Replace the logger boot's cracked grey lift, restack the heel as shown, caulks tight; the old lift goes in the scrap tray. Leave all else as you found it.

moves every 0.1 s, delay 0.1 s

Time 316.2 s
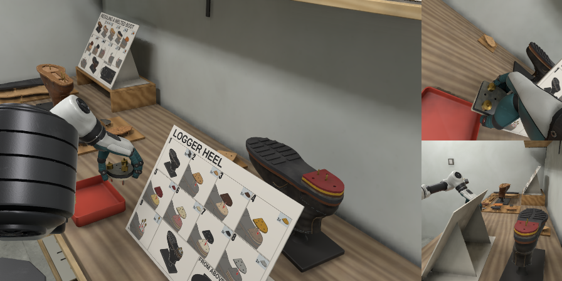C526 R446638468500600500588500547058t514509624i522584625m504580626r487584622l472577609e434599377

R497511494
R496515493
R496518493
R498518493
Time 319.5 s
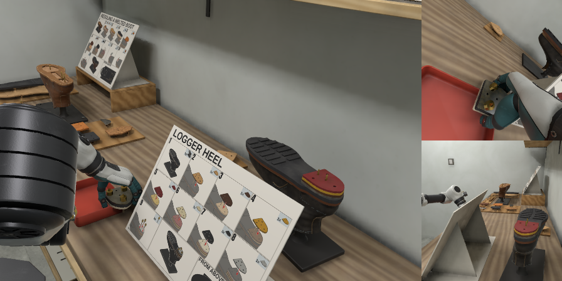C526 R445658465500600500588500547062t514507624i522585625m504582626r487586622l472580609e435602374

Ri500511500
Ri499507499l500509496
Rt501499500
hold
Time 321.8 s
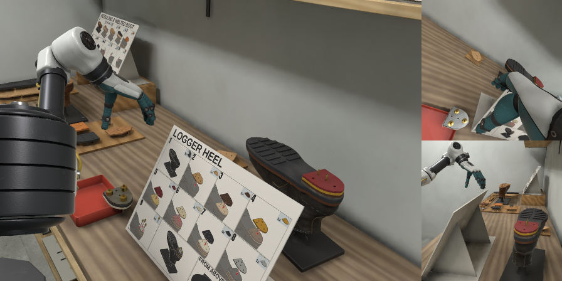C526 R456596467500600501588500547094t515492624i521601625m504601626r487601622l472601604e435588385

R558476486
R561485483500501499500
R562491481
R563495480
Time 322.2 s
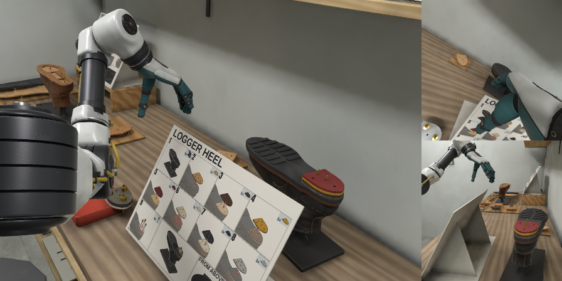C526 R480587462500600501589500546094t515492624i521601625m504601626r487601622l472601604e451589388

R563498478
R563501478
R561504478
R561504477
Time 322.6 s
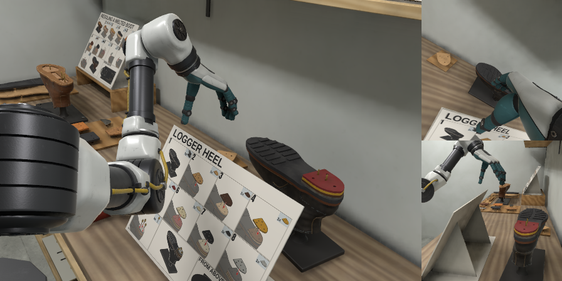C526 R507588454500600501589500546094t515492624i521601625m504601626r487601622l472601604e473594385

R561503475500500499500
R562503474
R562504474501499499500
R562504474
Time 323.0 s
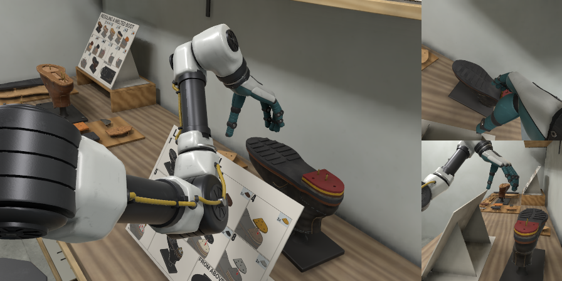C526 R532591444501600500588499547094t515492624i521601625m504601626r487601622l472601604e499595374

R560505475
R555509477
R548514480
R542518483
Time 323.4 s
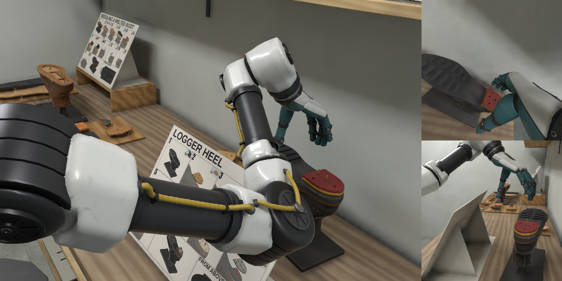C526 R557595435501600501588499547094t515492624i521601625m504601626r487601622l472601604e526585353

R536518486
R527514491
R517509495
R508504498
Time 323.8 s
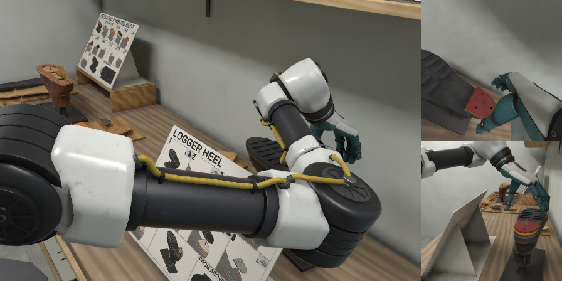C526 R570601430501600501588499547094t515492624i521601625m504601626r487601622l472601604e538569338

R502500499500500499500
hold
hold
hold
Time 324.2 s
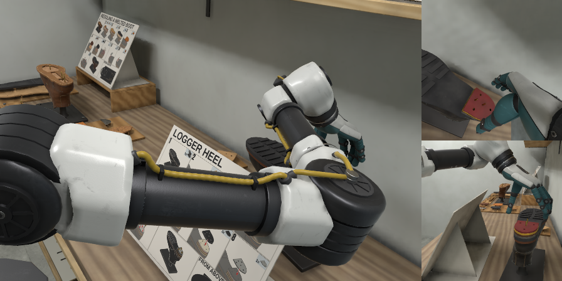C526 R572603430502600501588498547094t515492624i521601625m504601626r487601622l472601604e539567337

R499503499t500501501i500498501r500496500l500497502
R499508499t500506501i500496501m500499500
R500517499t500501500i500498500m500501499
R500523499500499500500t500503501i500497500m500499500
R500524499t500500499m500496500
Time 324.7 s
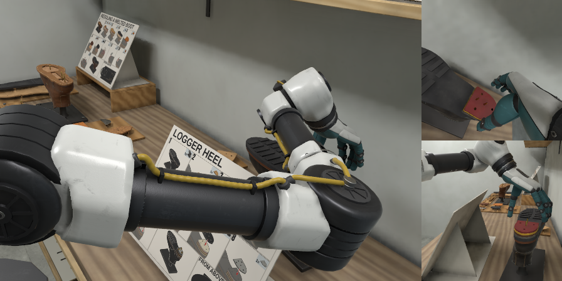C526 R572606430502600501588498547088t515496625i521598626m504601625r487598622l472598606e538570337

R500520499t500502500i500499500m500499500
R499513499t500506501i500498501m500499500
R498507499t500499500i501500500m500499500
R498502499t500503500i500498500m500497500
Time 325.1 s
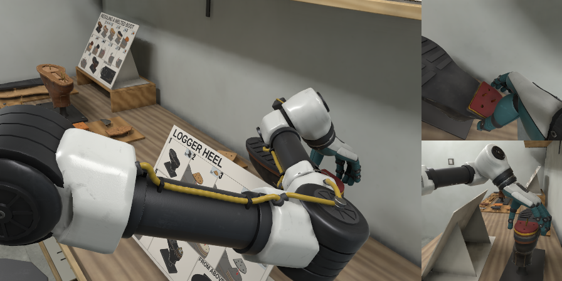C526 R573615430501600501588498548085t515498625i521597626m504599625r487598622l472598606e536576337

Rt500498499i500502499m500499500
Rt500504500i500499500m500499500
Rt500497499i500501500
hold
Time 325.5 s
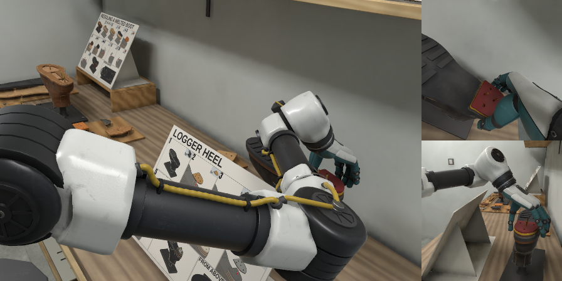C526 R572616430501600501588498548081t515500625i521596626m504597625r487598622l472598606e536577337

R499498499
R499499499499500501500
hold
R499499499500500501500
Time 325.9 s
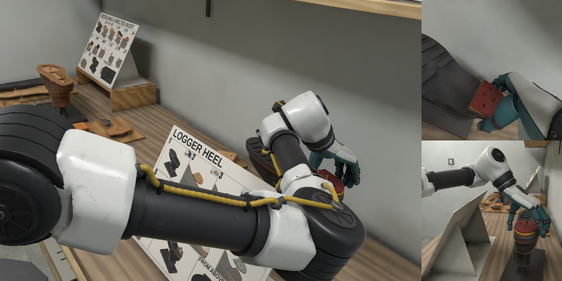C526 R572617430501600500588499548085t515497624i521597626m504597625r487598622l472598606e536577337

hold
hold
hold
Rt499509501i500494501m500494500r501504500l500505498
hold
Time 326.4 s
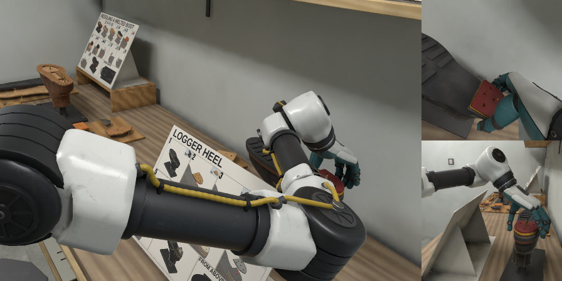C526 R572617430500600501588500548085t515497624i521597626m504597625r487598622l472598606e536577337

Rt499508500m500494500l500504498
Rt500505500i500497500m500494500r500503500
Rt500505500m500495500r500503500
Rt500506500i500498500m500495500r499503500l500502499
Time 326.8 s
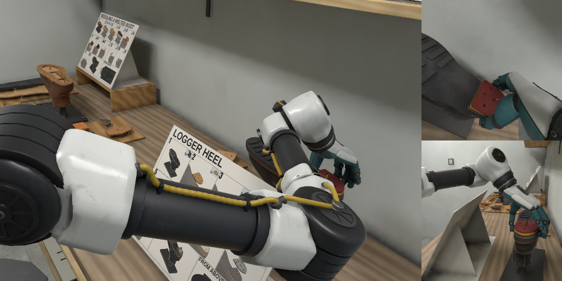C526 R572617430500600501588500548070t514505625i521590627m504590625r488602622l472602603e536577337

Rt500507500i500498500m500495500r499503499
Rt499506499m500495499r500503499
Rm500495499
Rt498505499i501497500m500495499r500501500
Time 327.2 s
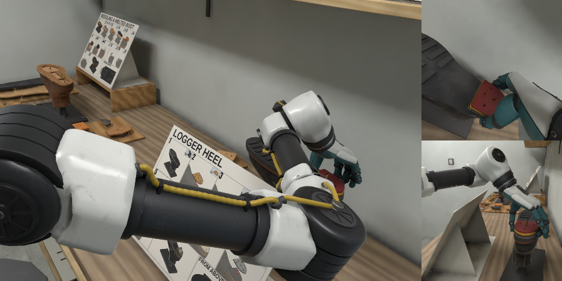C526 R572617430500600501588500548065t514507625i521589627m504586625r487606621l472604602e536577337

hold
Rm501495500
Rt500505500m501496500
R498496499
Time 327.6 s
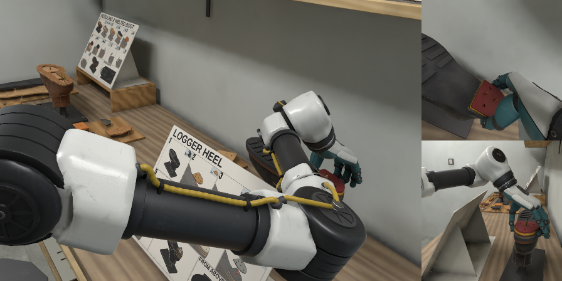C526 R573617430500600501588500548065t513507624i522588626m504585625r487607621l472604602e536577337

R498494499m501495500
R498491499t502505500m500496500
R498490499m500495500
R499489499t503504500m499495499
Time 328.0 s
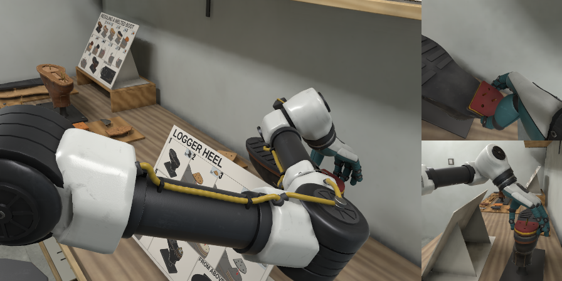C526 R572615430500600501588500548062t513509624i522587626m505584626r487607621l472604602e536576337

R499490499
Rm499495499
R498496499t500505500m499495499
Rt498506500i501499500m500495499
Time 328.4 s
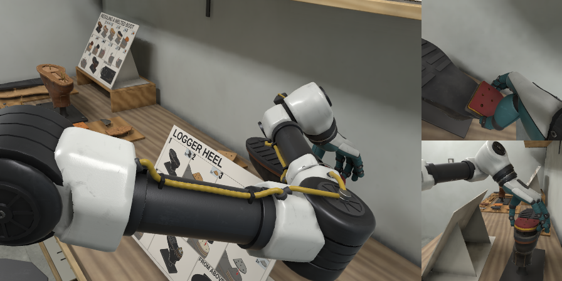C526 R573612429500600501588500548063t515507624i522587626m503584625r487607621l472604602e537573336

hold
hold
R499494499
R499490499
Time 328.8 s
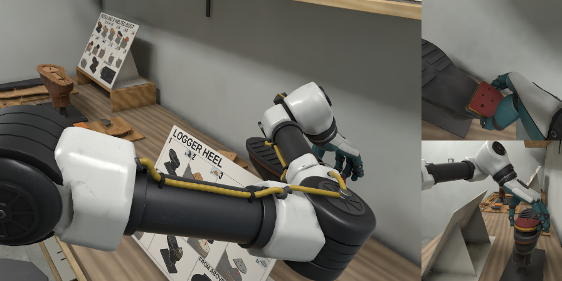C526 R572612430500600501588500548065t513506624i522588626m503585625r487607621l472604602e537573336

R498487499
R498486499
R498486499
R499486499
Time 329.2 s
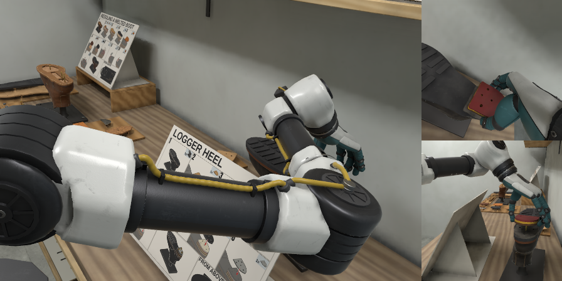C526 R572608430500600501588500548065t513506624i523588626m503585625r487607621l472604602e538570336

R499488499t501507500
R498492498i500498500
Rt502505500i500497500m500496499
hold
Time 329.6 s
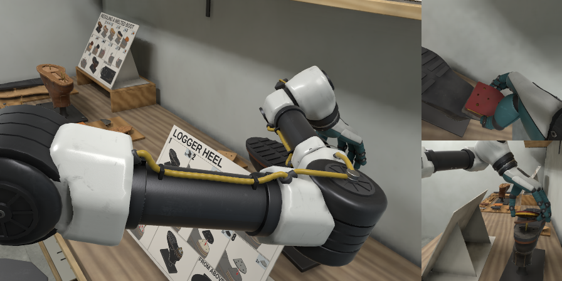C526 R572605430500600501588500548063t514508624i523589626m503583625r487607621l472604602e539567336

Rm500499500
hold
R499498499
Rt500505500
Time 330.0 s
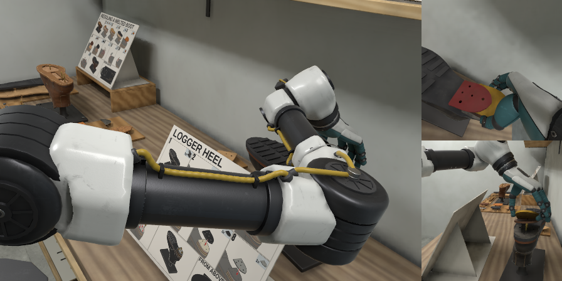C526 R572605430500600501588500548062t514508624i523589626m503581625r487607621l472604602e540566336

hold
Rt499505500
hold
R499498499499500500500
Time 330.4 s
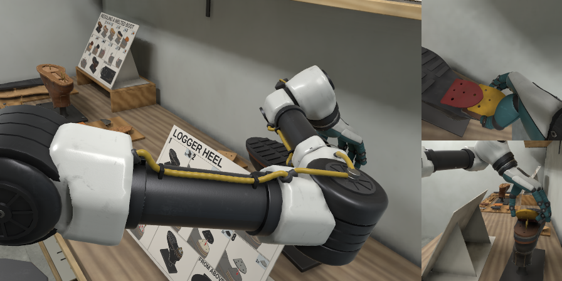C526 R572605430500600501588500548061t514508624i523589626m503581625r487607621l472604602e539566336

R499497498t501504500
R500496497498500499500
R501494496498500498500
R501494495498500498500
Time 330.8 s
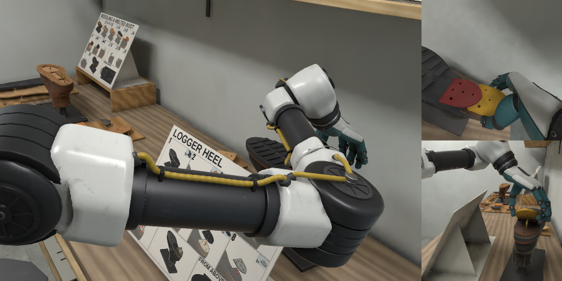C526 R573604429501600498588500548061t514508624i523589626m503581625r487607621l472604602e539568337

R501494495497500498500
R501495494497500499500
R500497495497500499500
R502497493497500498500
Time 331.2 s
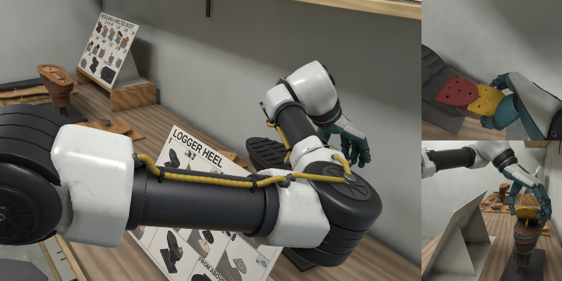C526 R574603427503600495588500548061t514508624i523589626m503581625r487607621l472604602e539568337

R501497494498500498500
R502496494498500498500
R501497494497500499500
R501497495497500499500
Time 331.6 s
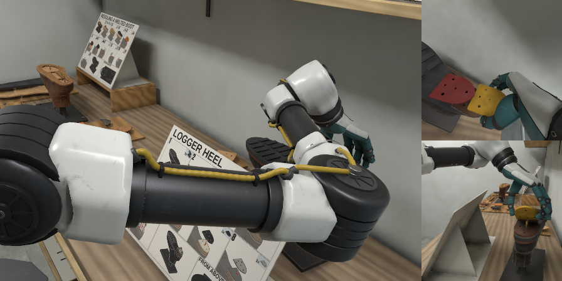C526 R575602425505599491588499548061t514508624i523589626m503581625r487607621l472604602e540565336

R500497496498500499500
R500498496498500499500
R500498496499500499500
hold
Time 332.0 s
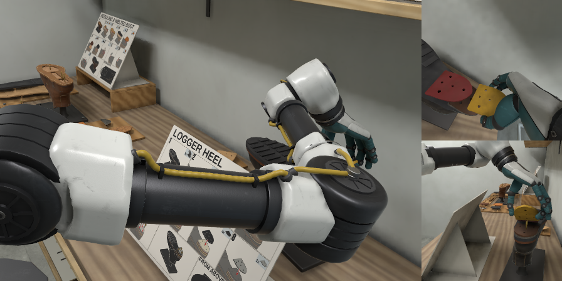C526 R576602424506599488588500548061t514508624i523589626m503581625r487607621l472604602e539566337

hold
hold
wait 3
R498498499
hold
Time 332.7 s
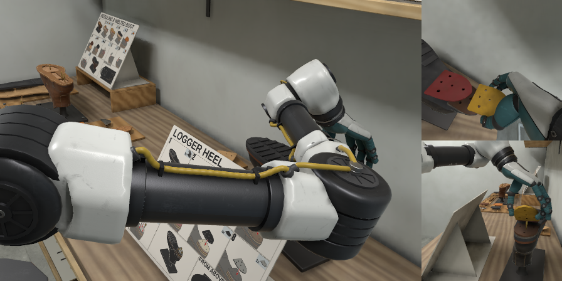C526 R576602423507599488588500548061t514508624i523589626m503581625r487607621l472604602e540564336

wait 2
R498496499
R498492499
R498487500
R497483502
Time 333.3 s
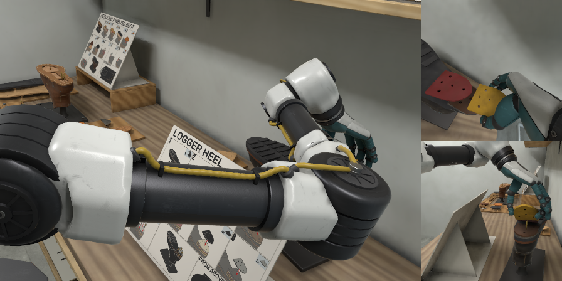C526 R576601423507599488588500548061t514508624i523589626m503581625r487607621l472604602e540564336

R494485507502500501500
R491488514504500502500
R488491521505500504500
R485494527506500504500
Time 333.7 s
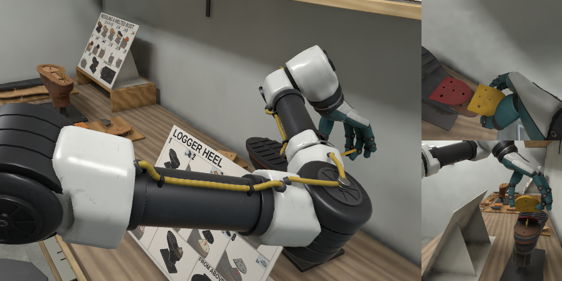C526 R574595427505599491588500548061t514508624i523589626m503581625r487607621l472604602e536572342

R482495530507500504500
R481496530508500504500
R482497529508500505500
R482499528509501505500
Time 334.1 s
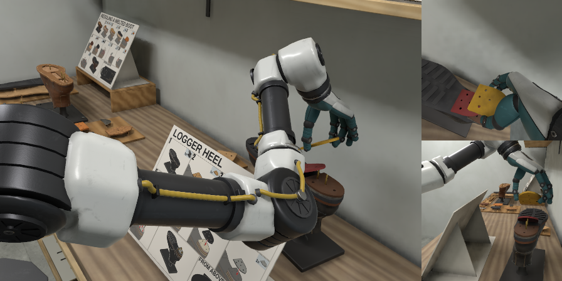C526 R567594439499600500588501548061t514508624i523589626m503581625r487607621l472604602e525581357

R482503527510501505500
R482506526510500506500
R483509526510500507500
R484509526511500506500
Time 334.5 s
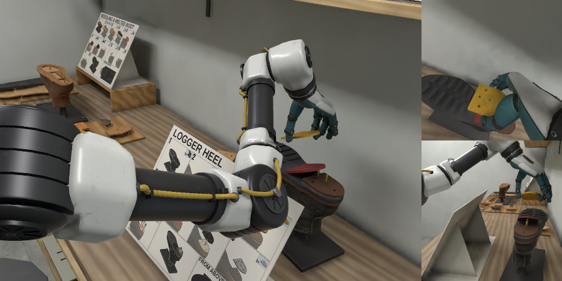C526 R560596451491599513588502548061t514508624i523589626m503581625r487607621l472604602e518584365

R483510527511500506500
R482509527511500507500
R481508527511501507500
R480509526511501507500
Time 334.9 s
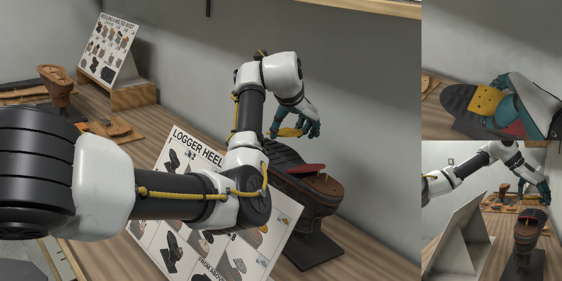C526 R553600463481594527588504548061t514508624i523589626m503581625r487607621l472604602e513587368

R481510525511500506500
R483511525511500506500
R485511522509500505500
R487510519506501504500
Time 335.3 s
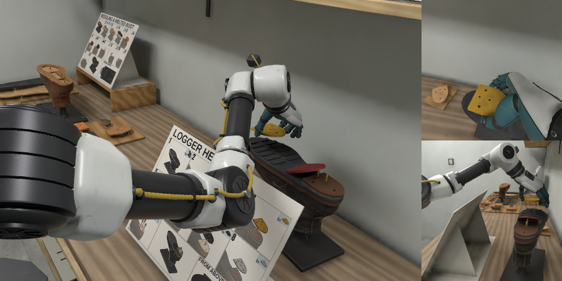C526 R545605475473587541587505548061t514508624i523589626m503581625r487607621l472604602e507589372

R489510515
R492509511502500500500
R494507507
R497504504
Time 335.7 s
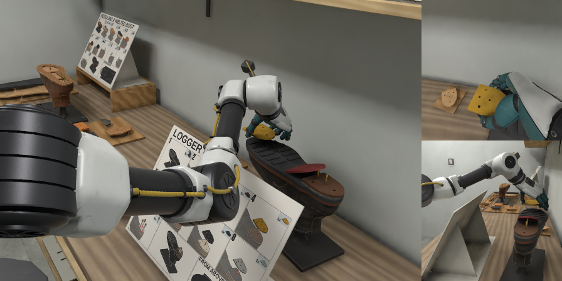C526 R541610482470584546587505548061t514508624i523589626m503581625r487607621l472604602e502589376

R498501501
hold
hold
Rm501505501r499505498l499502499
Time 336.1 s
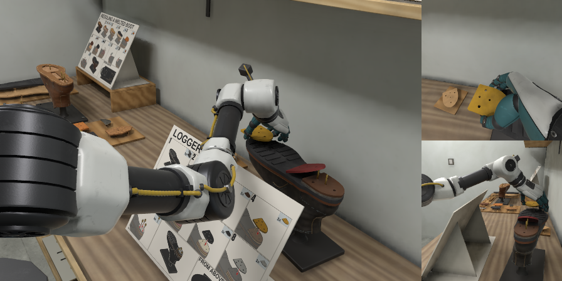C526 R541611484470584546587505548061t514508624i523589626m503581625r487607621l472604602e501589377

Rl498501499
Rt501504500m501506501r499505498l498501499
Rm501506500r499505498l498501499
Rm500506500r499505498l498504498
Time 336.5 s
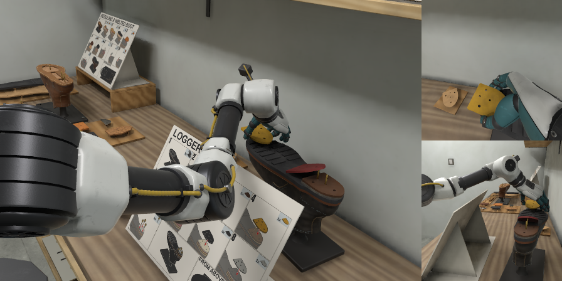C526 R540611484470584546587505548064t514508624i523589626m504586626r486612619l470605602e501589377

Rm500506500r499505498l499504498
Rm500506500r500505498l499504497
Rm500506500r500505497l500502499
Rm500506500r500505497
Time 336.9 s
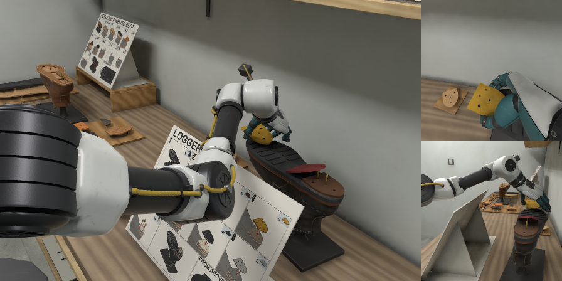C526 R540611484470584546587505548068t514508624i523589626m504594626r486619617l468609599e501589377

hold
hold
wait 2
R500497498
hold
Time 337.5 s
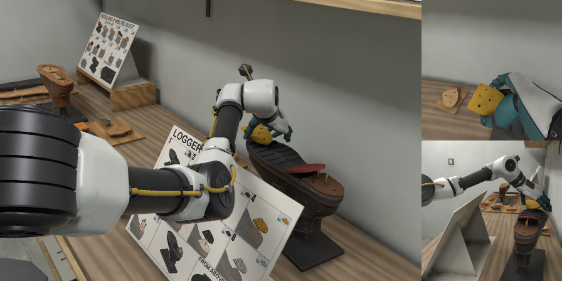C526 R540611484470584546587505548070t514508624i523589626m504599626r485623614l468610598e501589377

hold
hold
R499498499499500499500
R499499499498500498500
R498501500497500497500
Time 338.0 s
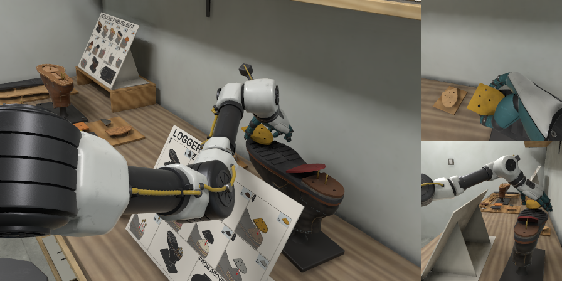C526 R541611484471584545587505548070t514508624i523589626m504599626r485623614l468610598e501589377

R499503501496500496500
R499504501496500496500
R499504500496500496500
R499504499
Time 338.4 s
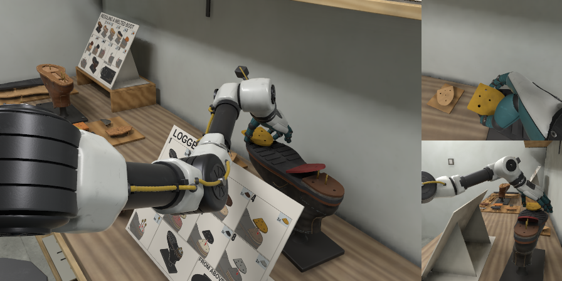C526 R541614484475588541588503548070t514508624i523589626m504599626r485623614l468610598e498588380

R499504498
R499503498
R499502498t499504500m499506499r500504498l499501499
R499502498t498504500
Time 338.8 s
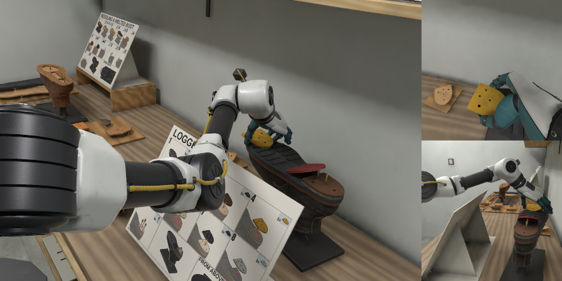C526 R541615484476589540588502548071t514508624i523589626m505600626r485623614l468610598e497587380

Rm498506499l499502499
Rm499506499r499503498l499503497
Rt499505500m500506499
Rm501506499
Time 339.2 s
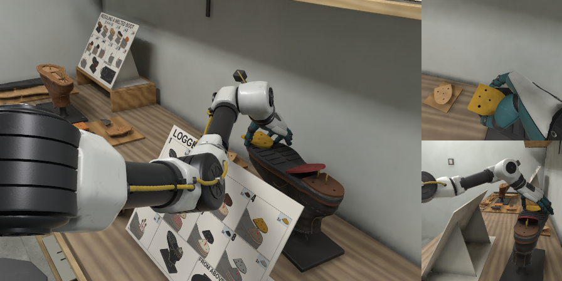C526 R541616484476589539588502548075t513508624i523589626m503608624r485628612l467612597e497588380

Rt497497500i499498501m501506499l500502499
Rt500493500i500503500m501506498
Rt504493500i500504499m500506498
Rt505493500i500506499m500505498l499501499
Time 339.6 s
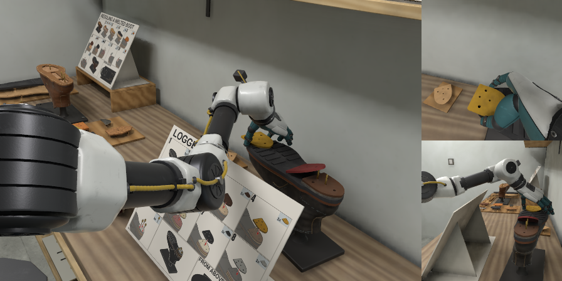C526 R541616484476589539588502548083t512505624i523590626m504616623r484629611l467613596e497587380

Rt504493500i500503500m500503499l499501499
Rt501495500i499501500m500502500l499502498
Rt499499501i499502500l499503498
Rt499500501i498503500m500501500
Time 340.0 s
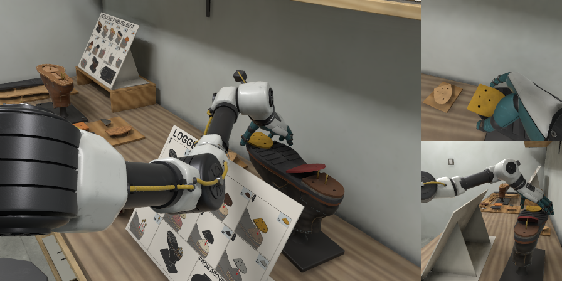C526 R541616484476589539588502548095t517497624i523594626m504620621r484629611l466614595e497588380

Rt499497500m500502500
Rt499495499i499503499l500501499
Ri500504499m500502500
Rm500502499
